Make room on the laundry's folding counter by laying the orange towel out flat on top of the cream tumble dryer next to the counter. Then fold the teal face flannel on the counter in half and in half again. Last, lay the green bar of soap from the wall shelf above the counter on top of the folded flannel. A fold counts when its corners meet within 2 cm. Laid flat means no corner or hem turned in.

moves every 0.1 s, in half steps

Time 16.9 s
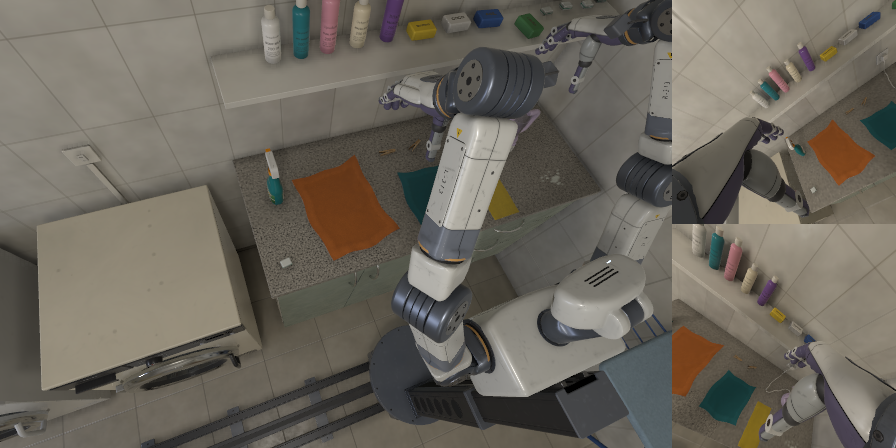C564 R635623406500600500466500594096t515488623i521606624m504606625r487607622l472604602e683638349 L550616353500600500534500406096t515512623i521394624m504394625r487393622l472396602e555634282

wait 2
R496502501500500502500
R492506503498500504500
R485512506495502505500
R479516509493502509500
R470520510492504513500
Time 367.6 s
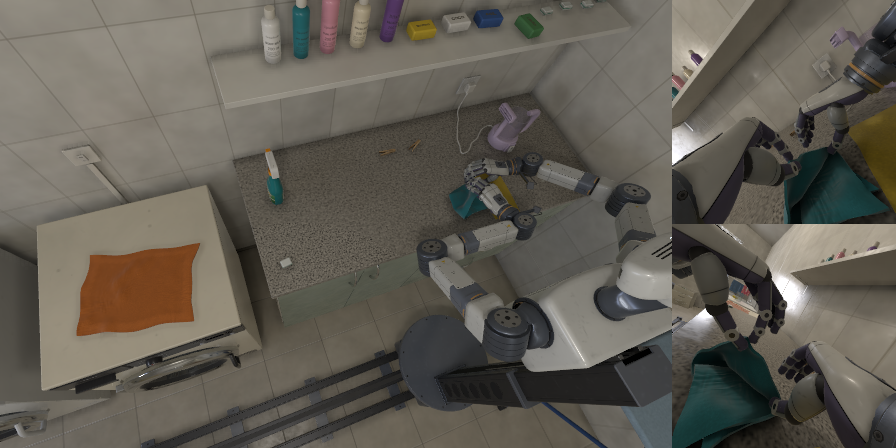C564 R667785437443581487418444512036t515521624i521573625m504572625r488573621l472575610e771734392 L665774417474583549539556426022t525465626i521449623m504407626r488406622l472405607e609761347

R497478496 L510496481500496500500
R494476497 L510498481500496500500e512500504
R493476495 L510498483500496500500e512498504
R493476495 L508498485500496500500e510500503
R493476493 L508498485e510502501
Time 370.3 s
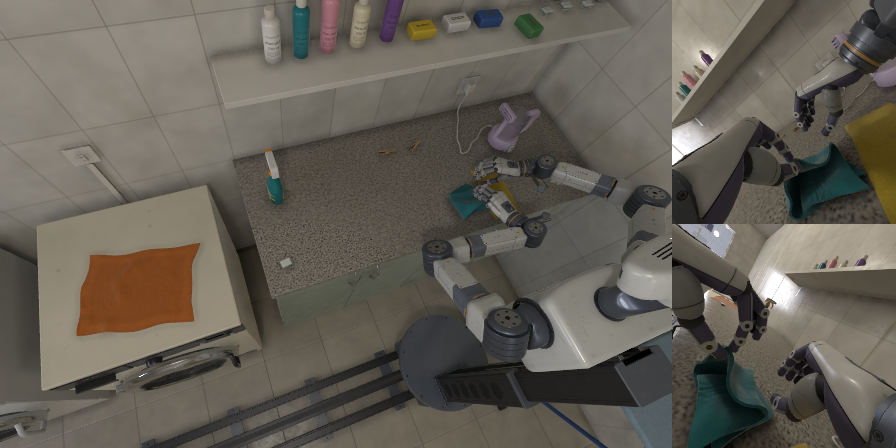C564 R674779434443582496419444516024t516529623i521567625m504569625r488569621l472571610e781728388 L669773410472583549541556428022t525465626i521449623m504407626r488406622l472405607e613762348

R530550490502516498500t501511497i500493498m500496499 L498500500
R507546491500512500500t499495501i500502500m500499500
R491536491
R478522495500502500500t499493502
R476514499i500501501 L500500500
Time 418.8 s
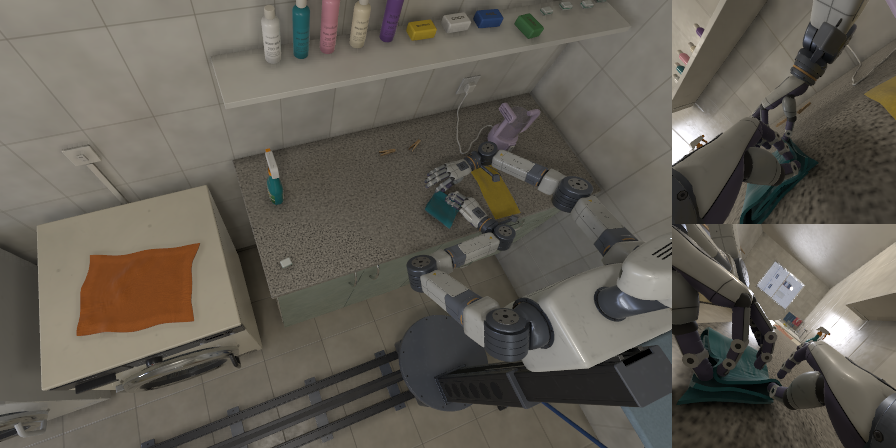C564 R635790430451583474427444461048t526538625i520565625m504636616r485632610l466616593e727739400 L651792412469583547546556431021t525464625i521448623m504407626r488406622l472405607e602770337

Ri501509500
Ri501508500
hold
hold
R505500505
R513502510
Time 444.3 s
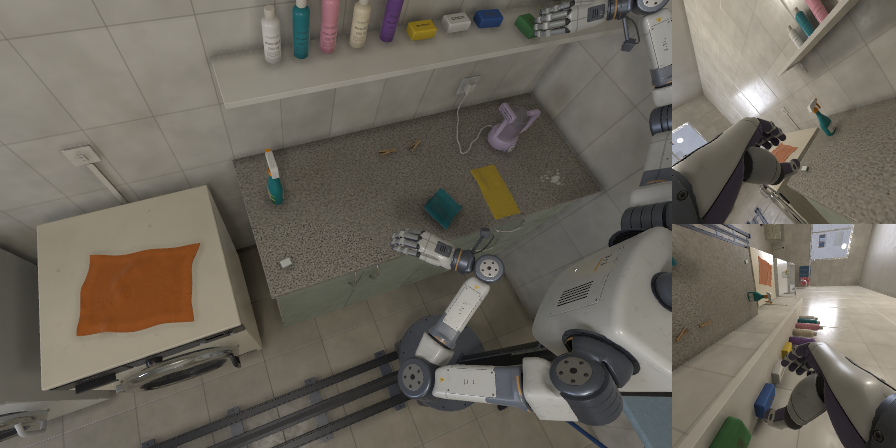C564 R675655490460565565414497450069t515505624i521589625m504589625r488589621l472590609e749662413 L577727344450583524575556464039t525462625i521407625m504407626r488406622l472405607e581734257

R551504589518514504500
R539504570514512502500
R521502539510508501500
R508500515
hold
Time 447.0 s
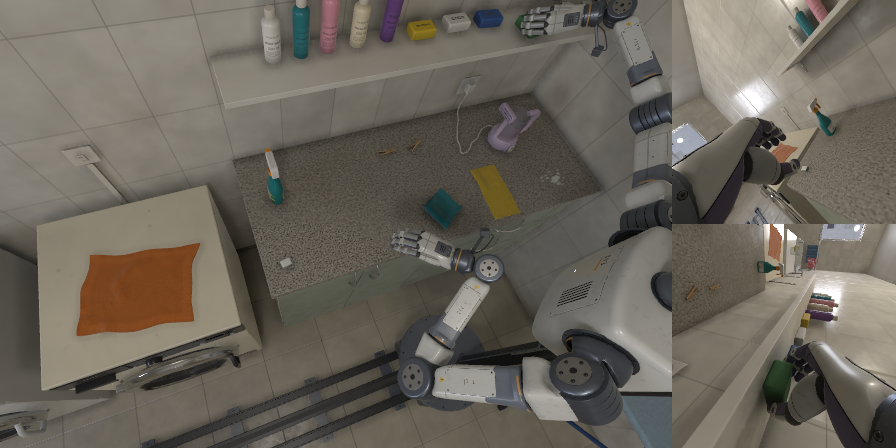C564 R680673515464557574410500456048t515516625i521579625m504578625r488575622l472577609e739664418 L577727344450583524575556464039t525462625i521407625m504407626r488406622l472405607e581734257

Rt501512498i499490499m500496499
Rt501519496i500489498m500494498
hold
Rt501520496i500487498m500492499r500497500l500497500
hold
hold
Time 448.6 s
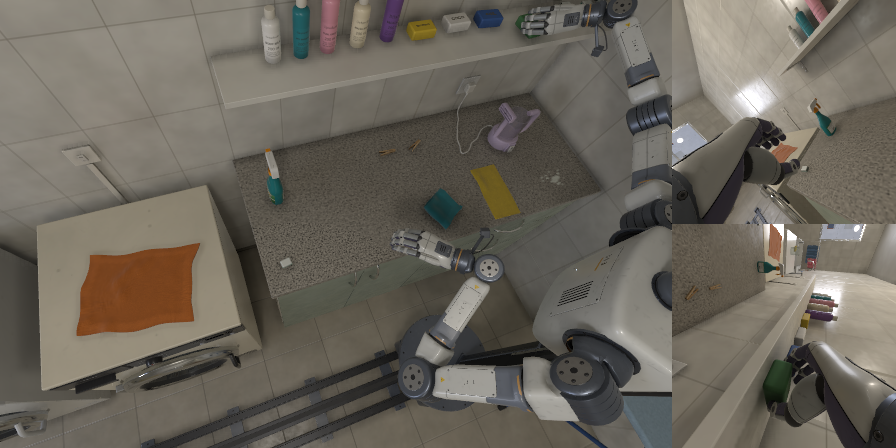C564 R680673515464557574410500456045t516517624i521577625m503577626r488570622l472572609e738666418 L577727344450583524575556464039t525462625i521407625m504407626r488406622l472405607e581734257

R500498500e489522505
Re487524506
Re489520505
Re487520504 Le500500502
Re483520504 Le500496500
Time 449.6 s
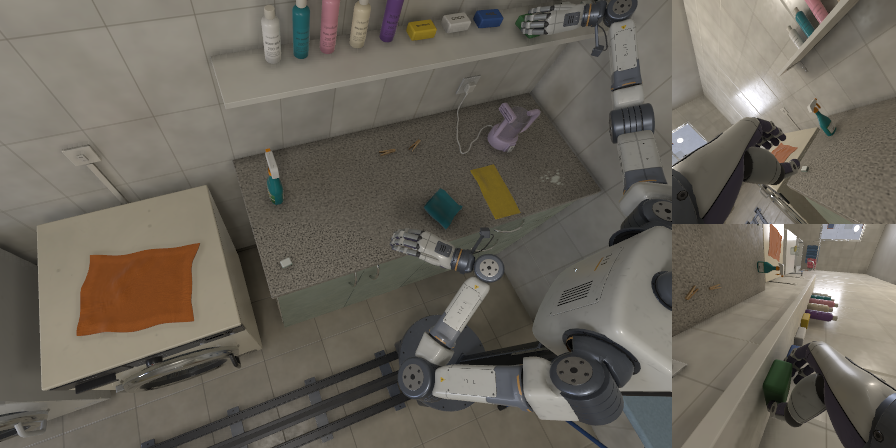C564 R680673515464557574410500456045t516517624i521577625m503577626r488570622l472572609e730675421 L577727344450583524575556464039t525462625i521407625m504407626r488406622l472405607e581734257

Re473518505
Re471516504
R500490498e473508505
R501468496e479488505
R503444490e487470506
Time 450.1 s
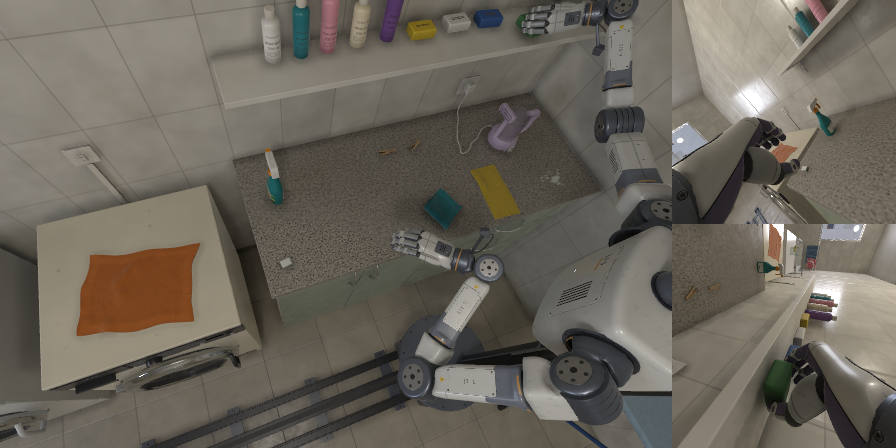C564 R680672515464557573410500456045t516517624i521577625m503577626r488570622l472572609e724678422 L577727344450583524575556464039t525462625i521407625m504407626r488406622l472405607e581734257

R506426485t499519497m501492498e492462503
R512428469e504478501
R524446439
R534468410e569556479
R540488392e572574473
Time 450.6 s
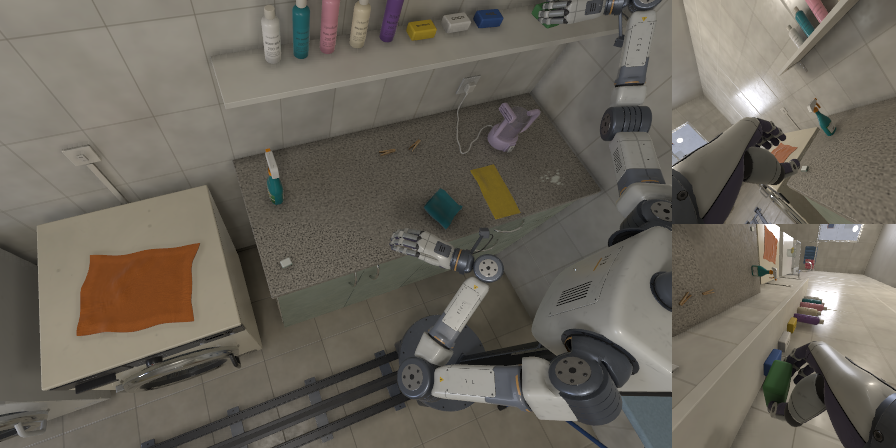C564 R684658505464557574410500456045t515516624i521576625m504577626r488570622l472572609e730678421 L577727344450583524575556464039t525462625i521407625m504407626r488406622l472405607e581734257

R541496386e567574466
R537504382e553574466
R528514379498496500500t501520496i499488498e532576468
R515534381498494500500e514588466
R502554391498494500500e511590459
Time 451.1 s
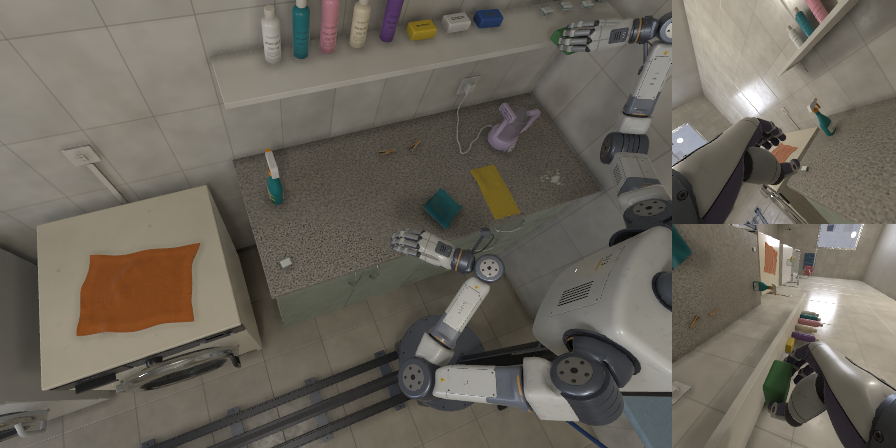C564 R691660477463557573411500455045t515517624i521576625m504577626r488570622l472572609e740696413 L577727344450583524575556464039t525462625i521407625m504407626r488406622l472405607e581734257

R486576405498492500500e508594453
R472588420498490500500e511588447
R458598432498488500500e501588446
R451600441500488500500e489586446
R449600445500488500500e477586445
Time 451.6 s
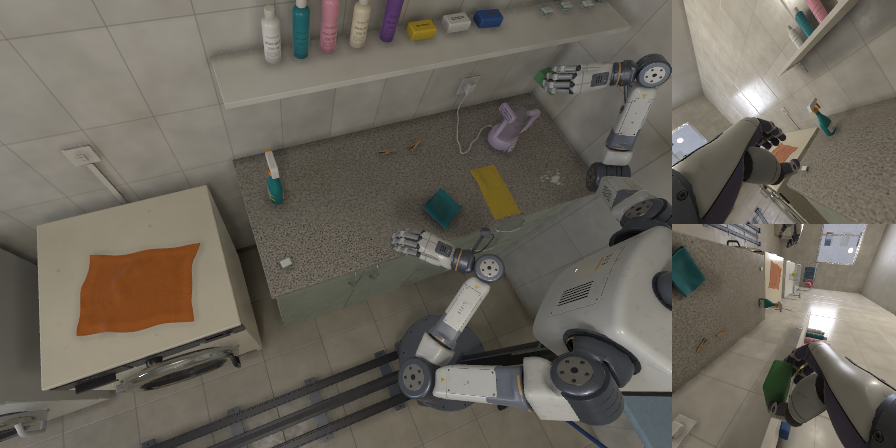C564 R684680458458557570414500448045t515517624i521576625m504577626r488570622l472572609e740718401 L577727344450583524575556464039t525462625i521407625m504407626r488406622l472405607e581734257

R448600447500488500500e475580440
R450600447498488500500e478574435
R451602445498486500500e479570429
R451600445500486500500
R451600445500488500500
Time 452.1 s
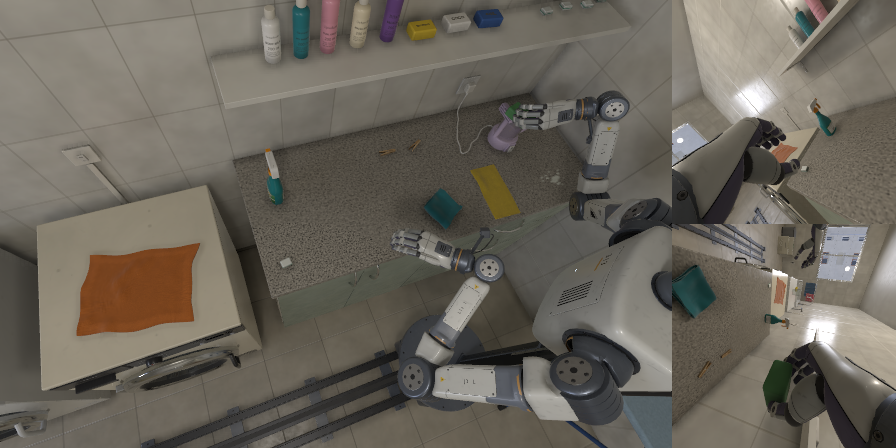C564 R672704446451557566420500440045t515517624i521576625m504577626r488570622l472572609e735736385 L577727344450583524575556464039t525462625i521407625m504407626r488406622l472405607e581734257

R450598447500488500500
R450598447500488500500
R450600447500488500500
R451600445498488500500
R451600445498488500500t502520496i500488498e482532421
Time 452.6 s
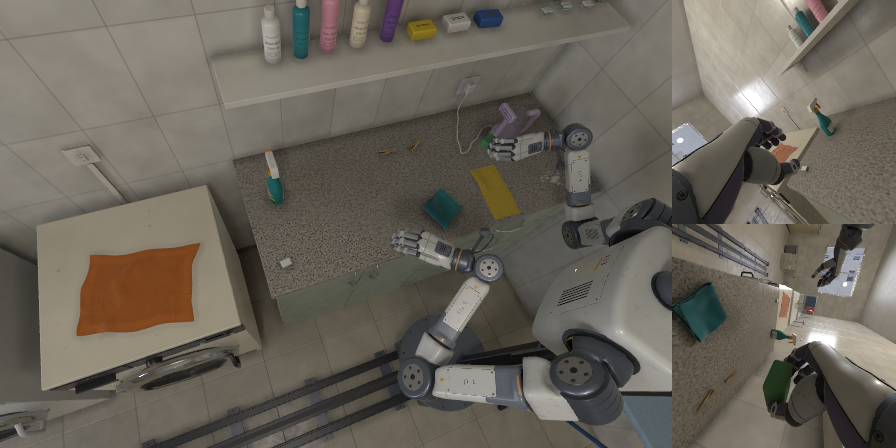C564 R660728433445557561426500433045t515517624i521576625m504577626r488570622l472572609e732747366 L577727344450583524575556464039t525462625i521407625m504407626r488406622l472405607e581734257

R450598447500488500500
R450600447500488500500
R450602447500488500500
R450600447500488500500e507508448
R454598450500490500500e515502460
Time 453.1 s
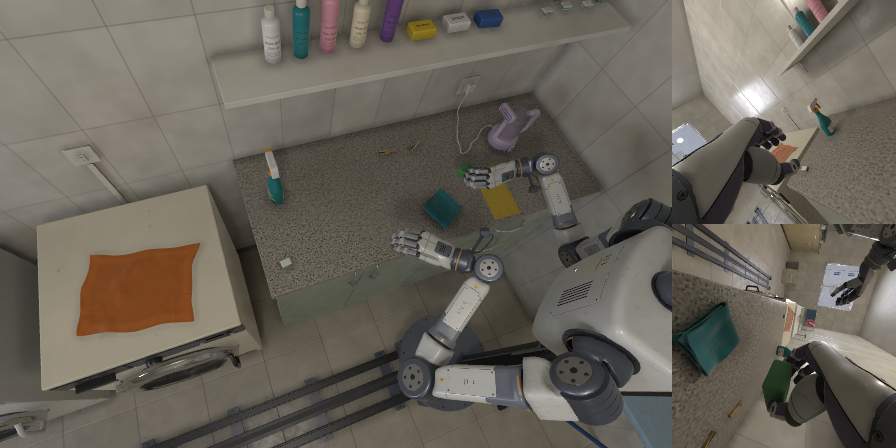C564 R647752421439557555433500426045t516517624i521576625m504576625r488570622l472572609e729751350 L577727344450583524575556464039t525462625i521407625m504407626r488406622l472405607e581734257

R462600453500490500500e532494474
R471600460500492500500e525494479
R484600470e515498478
R493598477e518496486
R500588484500498500500e519494496
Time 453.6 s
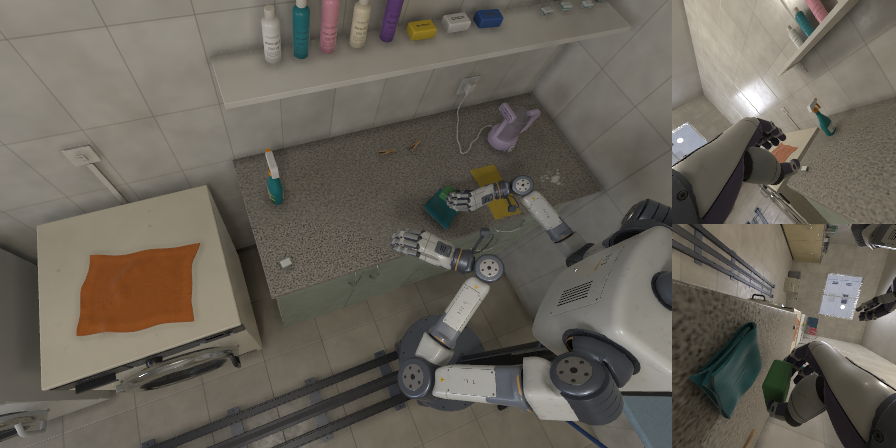C564 R641776412437557552437500423045t516517624i521576625m504576625r488570622l472572609e734751344 L577727344450583524575556464039t525462625i521407625m504407626r488406622l472405607e581734257

R503572490e512496500
R502554496
R500538498
R500518500
R500506500
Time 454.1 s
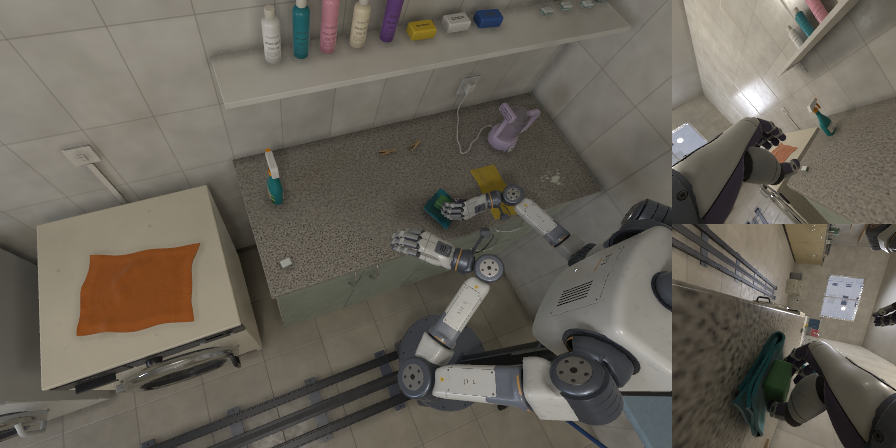C564 R641789410436557552437500422045t516517624i521576625m504576625r488570622l472572609e735750343 L577727344450583524575556464039t525462625i521407625m504407626r488406622l472405607e581734257

hold
hold
Rt500518497i500489499m500493498
Rt500508499i500495499m500497499
Rt500499500i500501500m500501500
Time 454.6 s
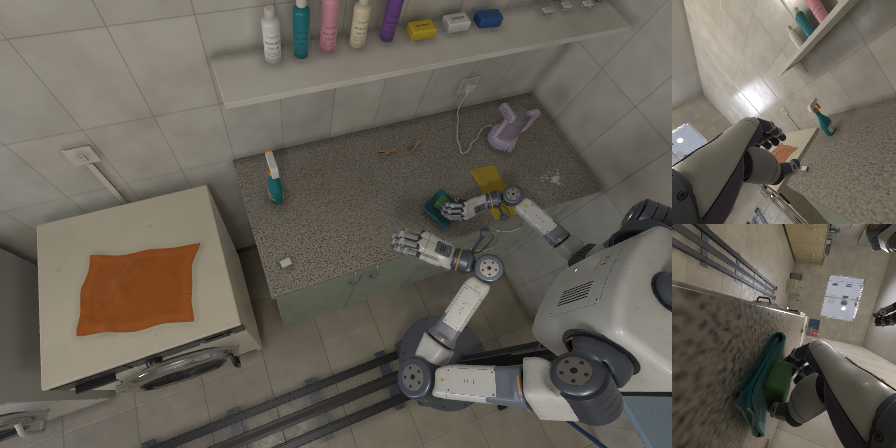C564 R641789410436557552437500422046t516516624i521577626m504577625r488570622l472572609e735750343 L577727344450583524575556464039t525462625i521407625m504407626r488406622l472405607e581734257

Rt500497500i500503500m500502500r500503500l500503500
Rt500496500i500504500m500504500r500505500l500505500
Rt500488500i500513500m500512500r500517500l500517500
Rt500487500m500513500r500515501l500519498
Rt500491500m500509500r500514500
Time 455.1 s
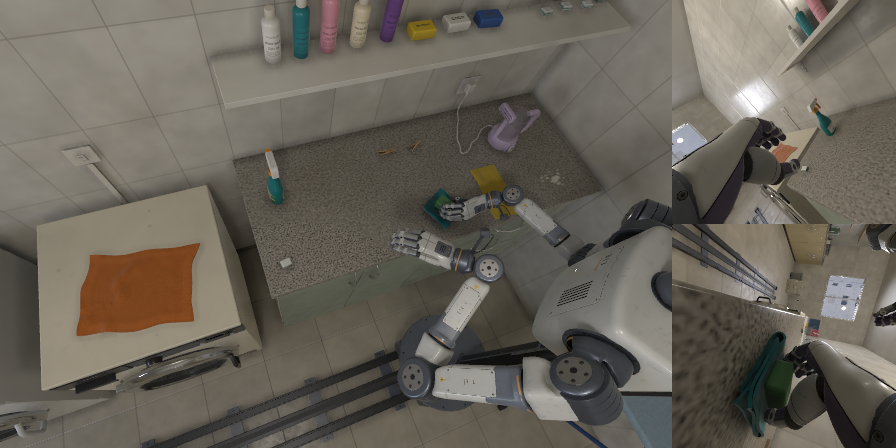C564 R641789410436557551437500422071t515504625i521589626m504589626r488586622l472590609e735750343 L577727344450583524575556464039t525462625i521407625m504407626r488406622l472405607e581734257

Rr500507500
Rr500504499
hold
Rt500501500
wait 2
R500478500
R502454498
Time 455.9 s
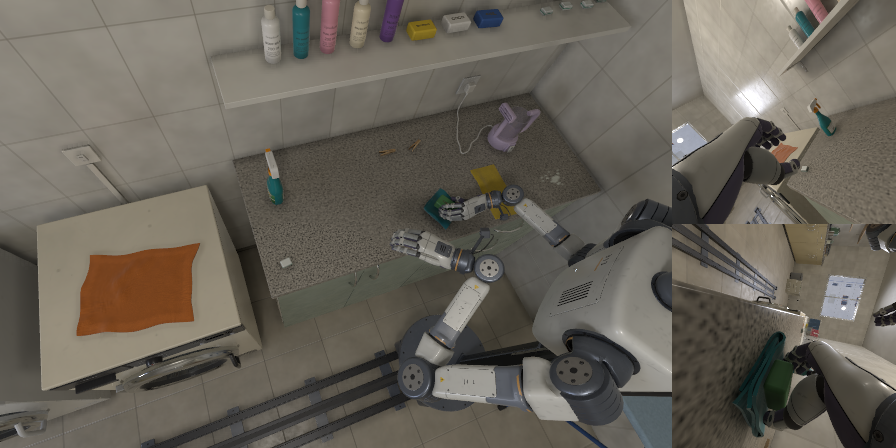C564 R641788410436557551437500422073t515503625i521591626m504591626r488591621l473590609e735750344 L577727344450583524575556464039t525462625i521407625m504407626r488406622l472405607e581734257

R507428495
R516416488
R527402479
R534396472e540484487
R534408472
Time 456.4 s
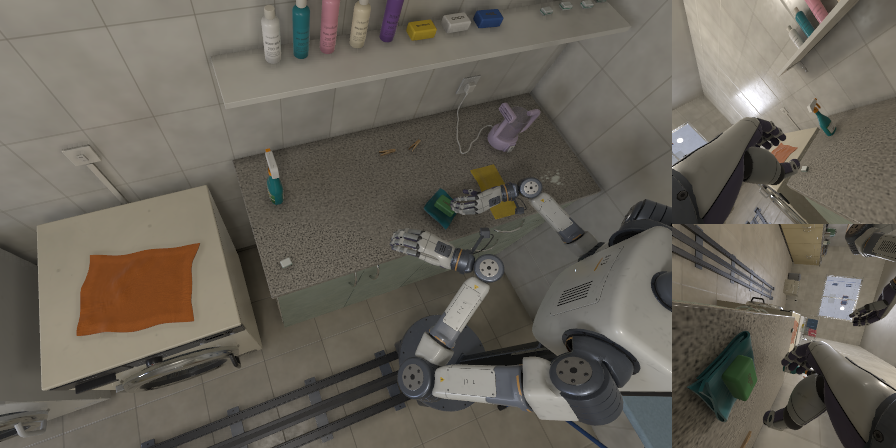C564 R646767407436557552437500422073t515503625i521591626m504591626r488591621l473590609e743747343 L577727344450583524575556464039t525462625i521407625m504407626r488406622l472405607e581734257

R525430477
R514462488
R504484497
hold
hold
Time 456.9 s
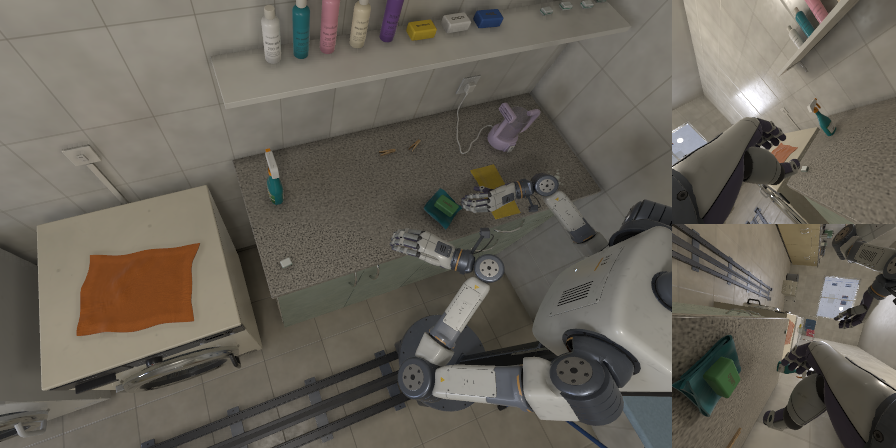C564 R649758404436557551437500422073t515503625i521591626m504591626r488591621l473590609e746746342 L577727344450583524575556464039t525462625i521407625m504407626r488406622l472405607e581734257

R500500500
hold
hold
hold
hold
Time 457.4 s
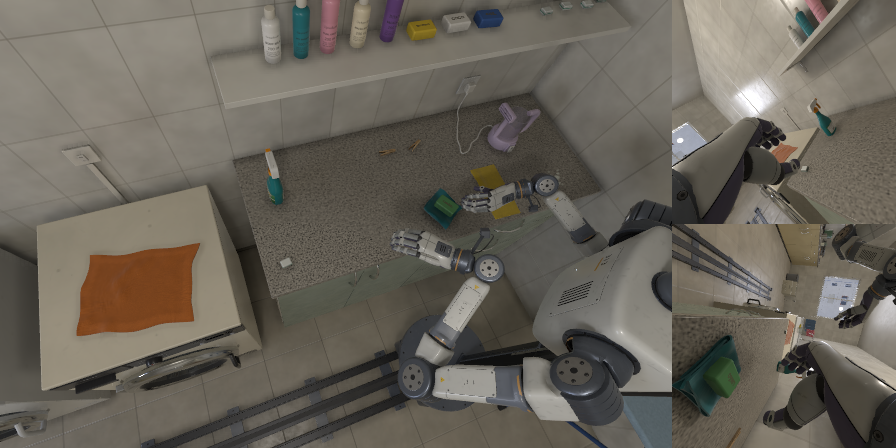C564 R649758404436557551437500422073t515503625i521591626m504591626r488591621l473590609e746746342 L577727344450583524575556464039t525462625i521407625m504407626r488406622l472405607e581734257

hold
hold
hold
hold
hold
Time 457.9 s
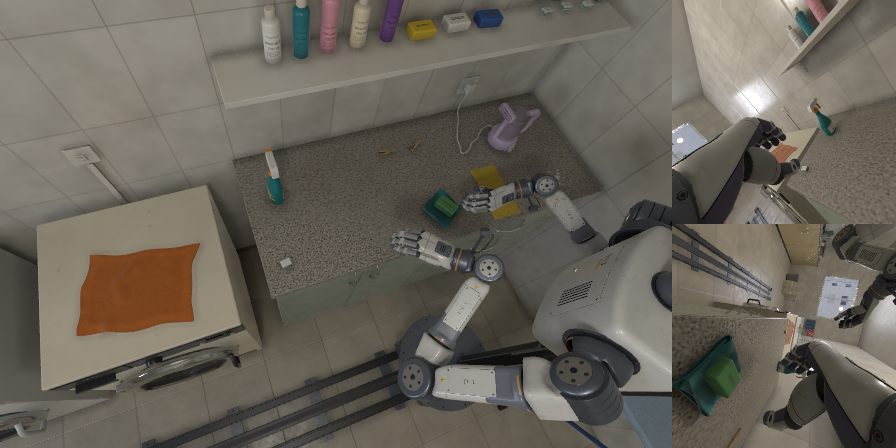C564 R649758404436557551437500422073t515503625i521591626m504591626r488591621l473590609e746746342 L577727344450583524575556464039t525462625i521407625m504407626r488406622l472405607e581734257

done
